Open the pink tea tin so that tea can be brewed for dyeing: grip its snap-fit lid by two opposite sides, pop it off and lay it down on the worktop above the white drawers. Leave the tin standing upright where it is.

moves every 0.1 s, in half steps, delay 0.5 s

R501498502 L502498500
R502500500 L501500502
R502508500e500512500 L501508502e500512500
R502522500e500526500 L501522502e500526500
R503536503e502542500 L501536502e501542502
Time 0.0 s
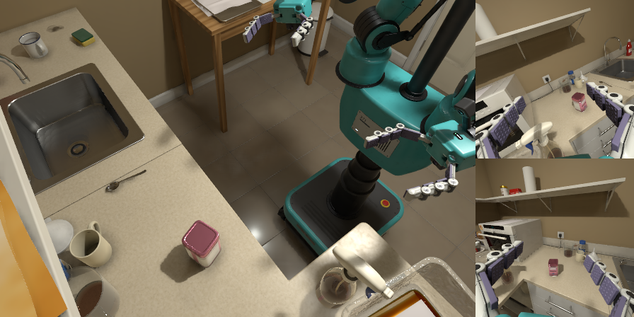C557 R518613406450507414417526550116e646567471 L566621321404509473474513596116e672562414

R503548503e498548500 L502548500e497548495
R501560502e490548500 L502558500e493548488
R502560500e488548499 L502560500e493550488
R500556500e494550501 L501556502e496550493
R502550500e500552500 L501550502e500552500
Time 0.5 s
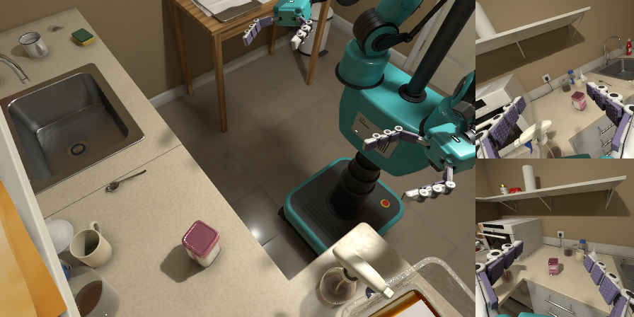C557 R518615405450507414417526550116e645569471 L566623321404509473474513596116e672563413

R503548503e500552500 L503548503e500552500
R503546503e502552500 L504546501e501552502
R501548502e500552500 L502548500e500552500
R502548500e500552500 L502548500e500552500
R502548500e500552500 L501548502e500552500
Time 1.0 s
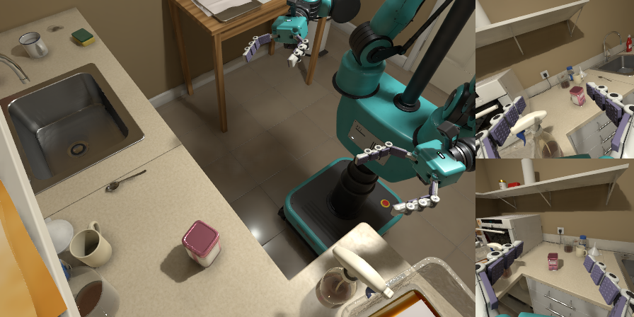C557 R518628405450507414417526550116e644579471 L566637321404509473474513596116e671574412

R502548500e500552500 L501548502e500552500
R501550502e498552500 L501548502e500552500
R501550502e500552500 L502550500e500552500
R501548502e500552500 L502550500e498552500
R502548500e502552500 L502548500e500552500
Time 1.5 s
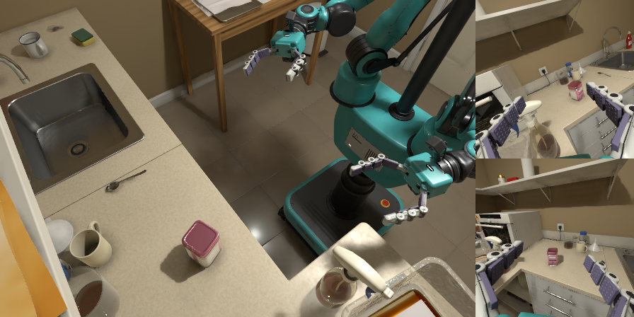C557 R518640405450507414417526550116e644590471 L566648321404509473474513596116e671585412

R504544501e504554501 L501544502e503552505
R504538501e508556500 L501536502e507554512
R501526502e510546500 L501526502e507544512
R501512502
hold
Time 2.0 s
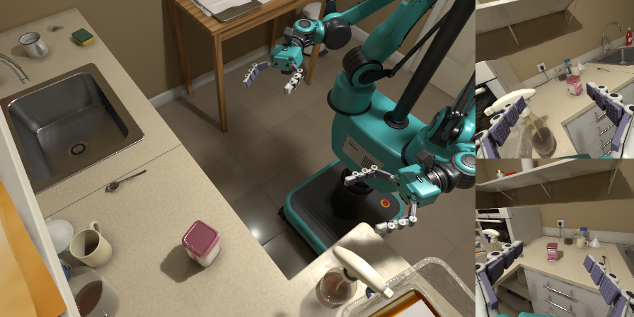C557 R518651406450507414417526550116e644602471 L566659321404509473474513596116e671597412

hold
hold
hold
R500498498 L499498504
R494502484504500499500 L485502513500498502500
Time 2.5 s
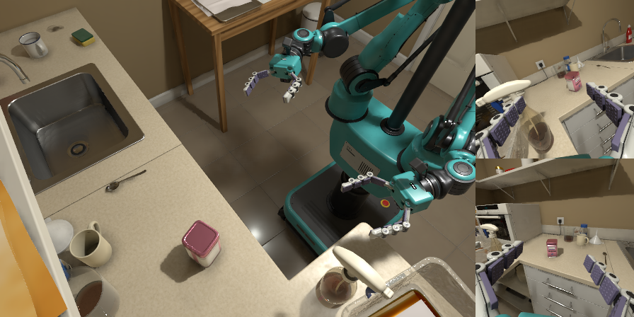C557 R518658406450507414417526550116e646612471 L566666322404509473474513596116e672607414

R484508463509498498500 L461508523499498504500
R468516437517498496500 L431516539499496506500
R459522414522498495500 L408526549498496508500
R454522400526498494500 L396534555500496508500
R453522396528498495500 L392542554500494508500
R453522396528498495500 L391546549502488509500
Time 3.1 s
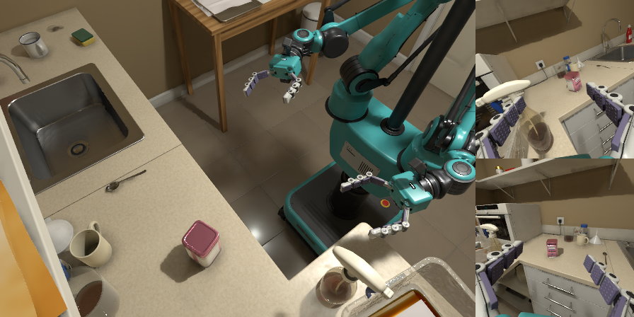C557 R518658405450508414417525550116e645612472 L565666322404509472474513596116e672607413

R453522398528498495500 L392552547502484509500
R453522398526498494500 L392556544504478507500
R453522398526498494500 L395560540505474505500
R453522396526498494500 L396560536504472507500
R453522398528498495500 L398566530505468505500
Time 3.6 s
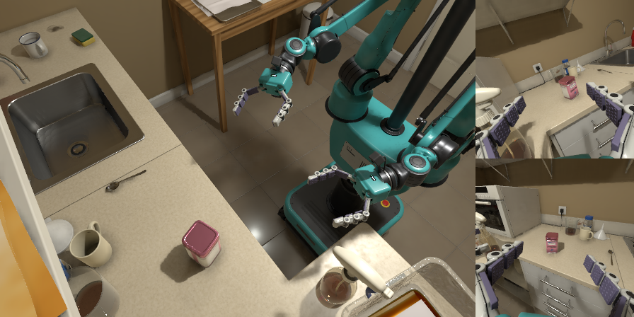C557 R509663387452523416417520553116e630607475 L546673332405503469469512594116e664604397

R453524396528498495500 L397570524505466503500
R453524398528498495500 L398572520506462501500
R453528398526498494500 L402570513506460501500
R454530402526498494500 L408566506506458501500
R458530411524500496500 L421554495506462501500
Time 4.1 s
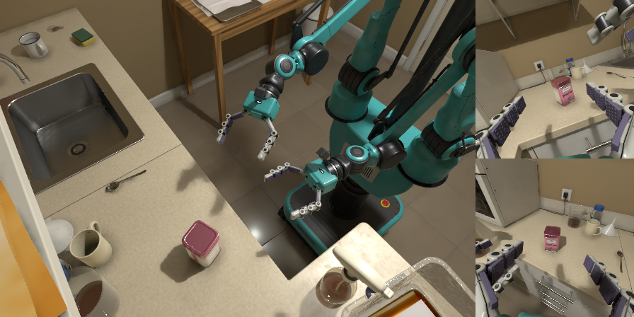C557 R498668364454542421417513555116e610604468 L522685341412498453453507588116e630610386

R465528423521500497500 L437540489506466501500
R475524442517500498500 L459522482504474501500
R483520461513498499500 L474510481502480500500
R491512479 L487502486500488500500
hold
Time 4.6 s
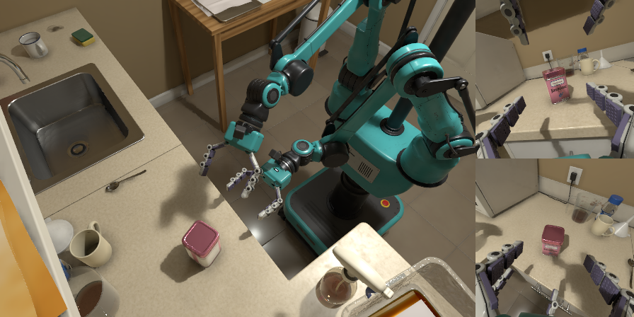C557 R487675341458559431417505555116e591607452 L500701344429498430430502571116e602626392

R500498498500500500500
hold
hold
hold
hold
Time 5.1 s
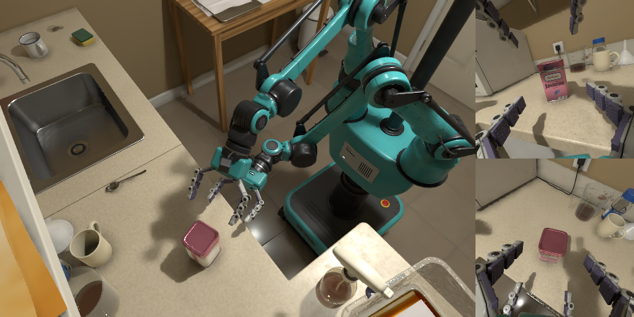C557 R481681329460568439416500555116e582613440 L489708341444500417417500556116e592636394

R504494499 L504494499
R506492499
L504494499
hold
hold
L502496500
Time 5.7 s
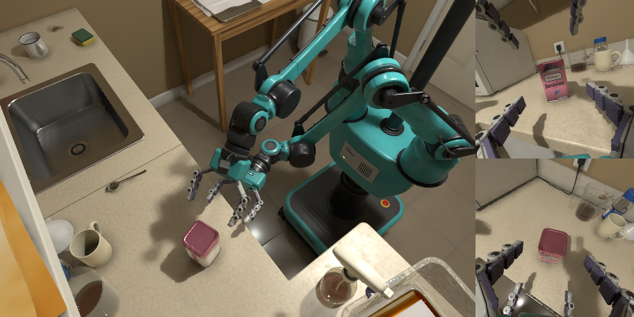C557 R481681329460568439416500555116e581613440 L489707341445500417417500555116e592637394

hold
R498504493 L495496488
R490520481500502500500 L478498464
R481536469 L464502438
R477544459 L453504423
R475544459500502500500 L453502423500502500500
R478540464 L456498429
R482532471500502500500 L465496442
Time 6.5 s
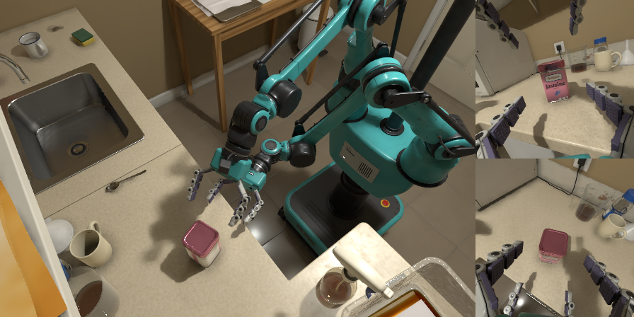C557 R481681328460568439416500555116e581613440 L489707340444500417417500556116e592636394

R489520479 L475496459
R495510486500502500500 L485496476
R499504494 L495496488
L499496494
hold
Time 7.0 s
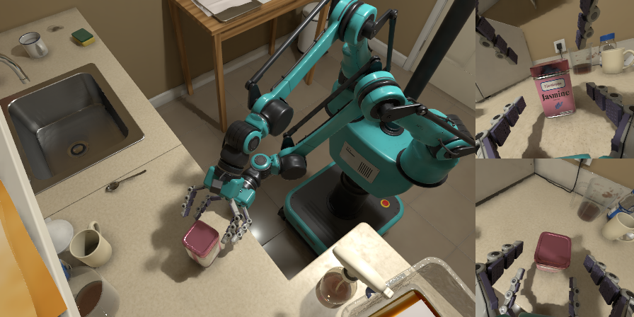C557 R476690320459568440417500556116e575619432 L480708326444500417417501556116e589641387

hold
hold
R502496500500500500460 L502496500500502500460
R502496500500500500460 L502496500500502500460
R502496500500500500460 L502496500500500500460
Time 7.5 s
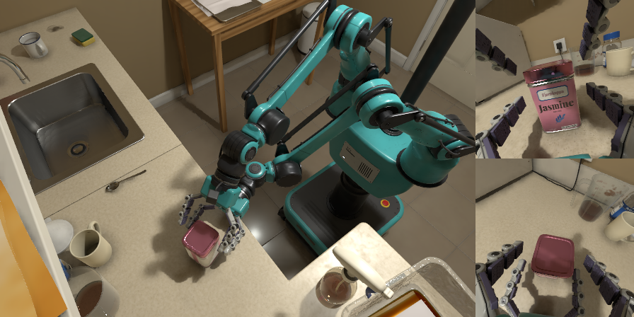C557 R474694317459569440418500557116e572621429 L476708320444500417417501556116e588644384

R502496500500500500460 L502496500500500500460
R502498500500500500490 L502496500500500500460
R500498500500500500490 L502496500500500502490
R502498500500500500490 L502496500500500502490
L502496500500500502490
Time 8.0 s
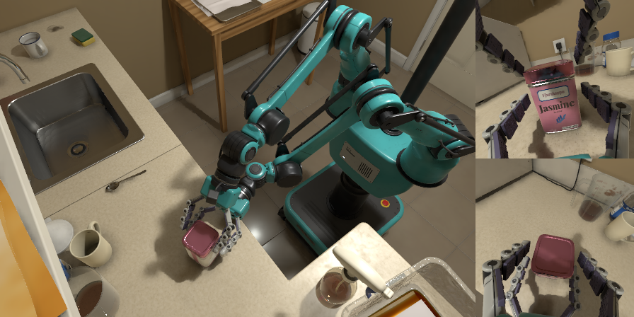C557 R474694317459569440418500557086e572622429 L476708319443500418418501557091e588644383

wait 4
R500492500
R500486500
R502474500
R502464500
R503456503
R502456500
R502468500
R502482500
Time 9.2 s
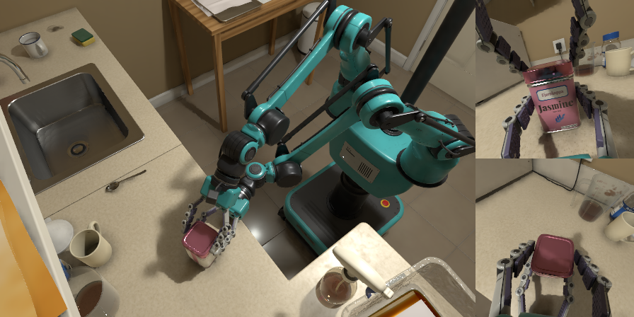C557 R474693317459569440418500557081e572622429 L475708319443500418418501557073e588644384

hold
hold
hold
R484494517 L502496500500500500540
R460492536 L502496500500500500540
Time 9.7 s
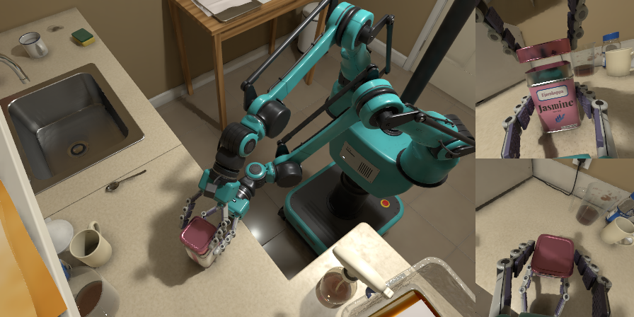C557 R474686317459569440418500557081e573620431 L476708319443499418418500557073e588644384

R434492558 L502496500500500500540
R419494571 L502496500500500500538
R412500575
R411508577500500502500
R416526572
R424548566 L503496503
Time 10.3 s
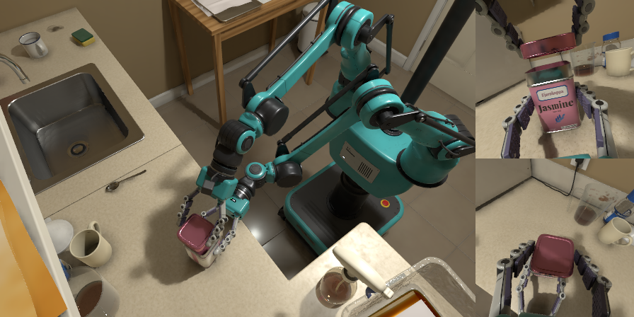C557 R471685320459569440418500557081e573620431 L476708319443500418418500557078e588644384

R442574550 L513496515
R461594534 L525496533
R481602518 L540494553
R494598509 L550490566
R499584504 L554486575
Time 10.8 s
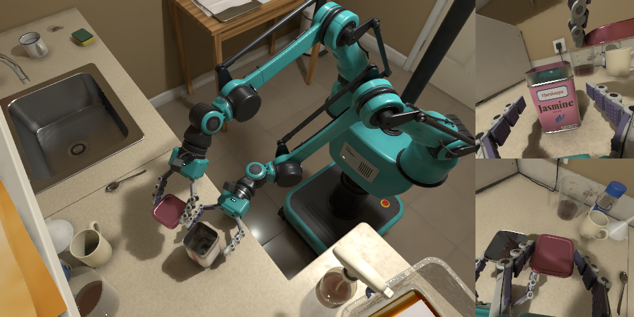C557 R452687335459568440418500557081e564623435 L476708319443500418418500557116e588643384

R502568500 L554482575
R502548500 L547480567
R504530499 L539480553
R502516499 L525486531
R502508499 L513492514
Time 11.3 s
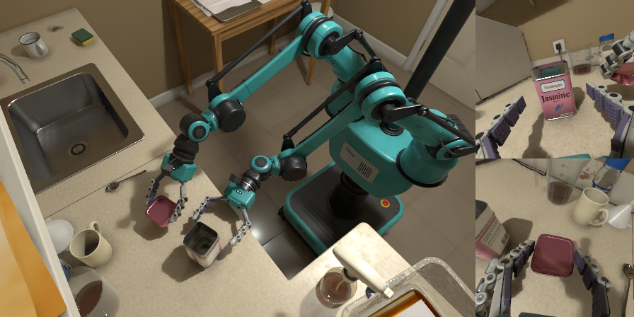C557 R443707343458568439418500557081e556630434 L481708327443500418418500557116e590640387

hold
hold
hold
R502500500500500500535
hold
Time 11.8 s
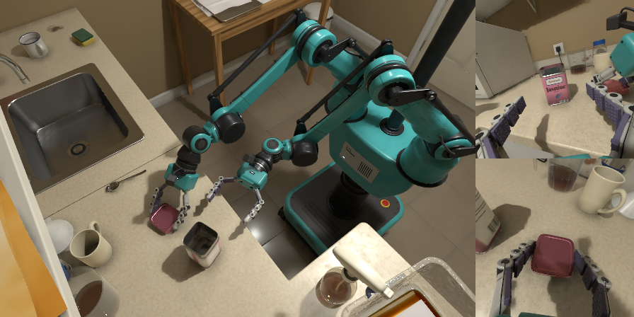C557 R443718343458568440418500557081e553634432 L490704341443500418418500557116e594634394

hold
hold
hold
R504494499
R504490499
R507468504
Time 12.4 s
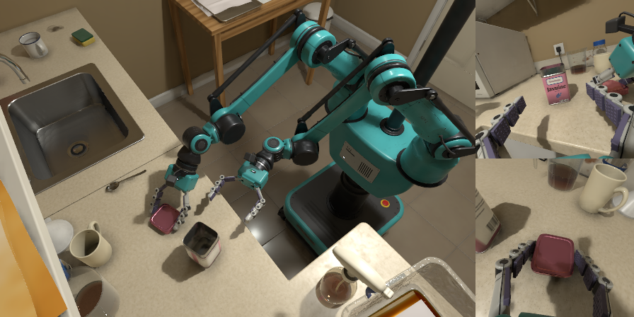C557 R443718343458568440418500557083e552634432 L490704341443500418418500557116e594634394

R510438511
R519406523
R525386531
R530388538
R528404536
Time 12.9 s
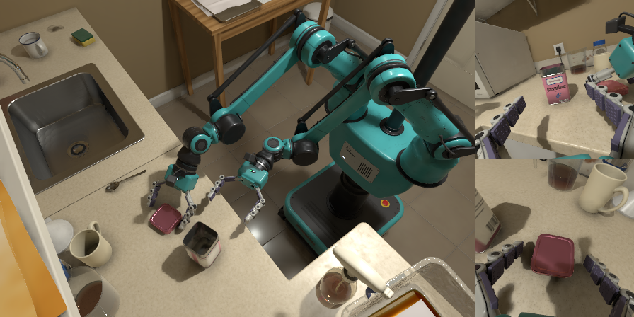C557 R443718343458568440418500557116e552634432 L490704341443500418418500557116e594634394

R520438526
hold
hold
R502496500
hold
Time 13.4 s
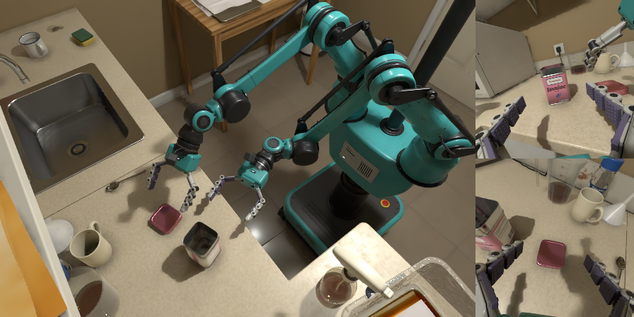C557 R447698349459568440418500557116e560625438 L490704341443500418418500557116e594634394

hold
hold
hold
hold
hold
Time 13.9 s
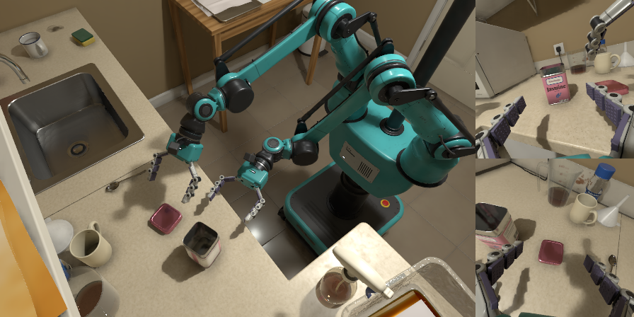C557 R449693351459568440418500557116e564621441 L490704341443500418418500557116e594634394

hold
hold
hold
hold
hold
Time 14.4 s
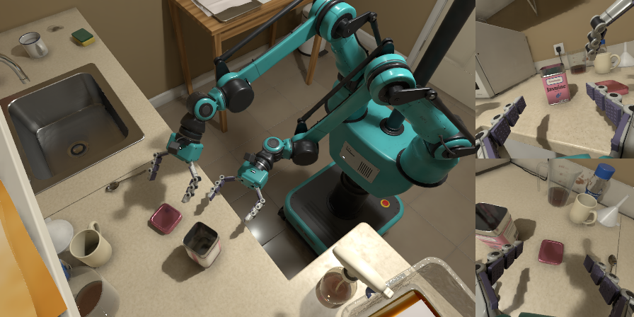C557 R449693351458568440418500557116e564621441 L490704341443500418418500557116e594634394

hold
hold
hold
hold
hold
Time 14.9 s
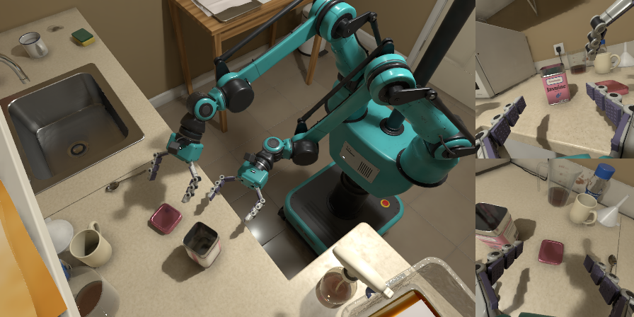C557 R449693351458568440418500557116e564621441 L490704341443500418418500557116e594634394

done
